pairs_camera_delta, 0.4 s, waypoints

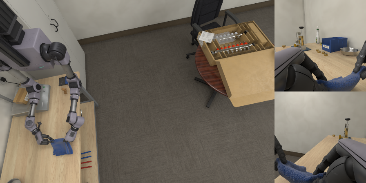R -736 430 1291, 72 41 56, 16 69 -71, 0, tips 13 35 125, 21 52 126, 5 45 63, -12 43 56, -28 40 51. L -619 415 1286, -57 53 62, 9 -72 69, 0, tips 13 -40 126, 21 -58 127, 5 -45 63, -12 -43 56, -28 -40 51. Base. Camera 1386, -9 -44 -89

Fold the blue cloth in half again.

R: position x=+1 y=-21 z=+65 rotation rx=+2.7 ry=-0.4 rz=-0.5 thumb thumb_x=+3 thumb_y=+16 thumb_z=-6 index index_x=-1 index_y=-15 index_z=-6 middle middle_x=+0 middle_y=+0 middle_z=+0 ring ring_x=+0 ring_y=+0 ring_z=+0 little little_x=+0 little_y=-1 little_z=+1 | L: position x=+0 y=-21 z=+66 rotation rx=+2.6 ry=+0.0 rz=+0.2 thumb thumb_x=+2 thumb_y=-11 thumb_z=-3 index index_x=-1 index_y=+12 index_z=-4 middle middle_x=+0 middle_y=+0 middle_z=+3 ring ring_x=+0 ring_y=+1 ring_z=+2 little little_x=+0 little_y=+1 little_z=+2
